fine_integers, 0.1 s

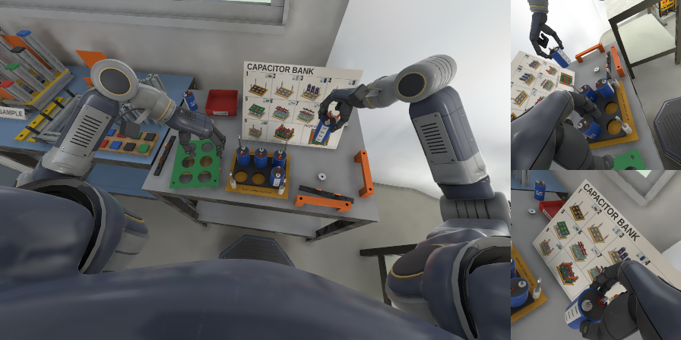R 513 -166 222, -6 12 -99, 89 46 0, 43, tips 15 17 124, 24 75 125, 6 74 125, -10 43 56, -22 42 51. L 350 188 217, -12 -3 -99, -27 96 0, 57, tips 15 -10 124, 24 -83 125, 6 -83 125, -10 -40 66, -21 -39 60. Base. Head 8 62. Camera 97 9 622, 47 6 -88, 14 -99 0
51294,-16576,22161,-15734,-25801,-1060,4255,1504,1664,12439,2381,7470,12526,610,7369,12521,-1046,4294,5561,-2202,4191,5074,35045,18780,21677,4100,-29900,211,5719,1487,-1044,12436,2411,-8269,12539,580,-8256,12523,-974,-3990,6602,-2149,-3878,5982,0,0,0,1374,10778

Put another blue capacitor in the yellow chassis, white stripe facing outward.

48214,-11863,21604,-14461,-26493,-963,2760,1612,3758,12030,2273,6457,12327,552,6364,12230,-1070,4328,5542,-2160,4186,5069,35067,18755,21651,4103,-29901,217,5764,1494,-1053,12438,2409,-8288,12540,577,-8273,12526,-981,-4043,6543,-2166,-3876,5952,3,3,3,1392,10777
